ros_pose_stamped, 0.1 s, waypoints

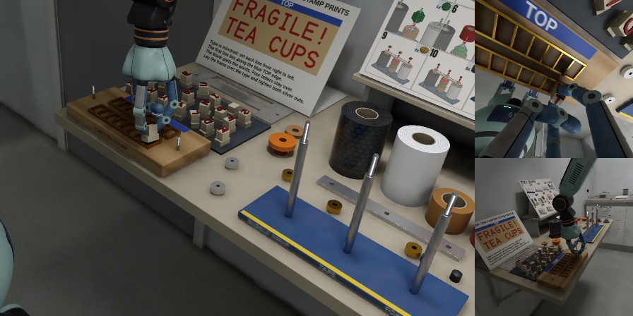R 341 -36 65, -13 -12 -98, 3 -99 12, 27, tips 0 28 102, 15 8 147, -17 8 147. Base. Camera -232 -695 589, 66 50 -56, 66 -74 11
pose: {position: {x: 0.3411, y: -0.0365, z: 0.0651}, orientation: {x: 0.996, y: 0.011, z: -0.067, w: 0.061}}
gripper: {position: 0.0267}
thumb: {thumb_x: 0.0000, thumb_y: 0.0285, thumb_z: 0.1023}
index: {index_x: 0.0151, index_y: 0.0082, index_z: 0.1470}
middle: {middle_x: -0.0165, middle_y: 0.0080, middle_z: 0.1471}
base: {forward: 0.0000, left: 0.0000, turn_left: 0.000}

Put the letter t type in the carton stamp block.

pose: {position: {x: 0.3393, y: -0.0396, z: 0.0630}, orientation: {x: 0.999, y: 0.012, z: -0.034, w: 0.015}}
gripper: {position: 0.0132}
thumb: {thumb_x: 0.0000, thumb_y: 0.0284, thumb_z: 0.1023}
index: {index_x: 0.0151, index_y: 0.0092, index_z: 0.1460}
middle: {middle_x: -0.0125, middle_y: 0.0100, middle_z: 0.1451}
base: {forward: -0.0007, left: 0.0003, turn_left: 0.000}
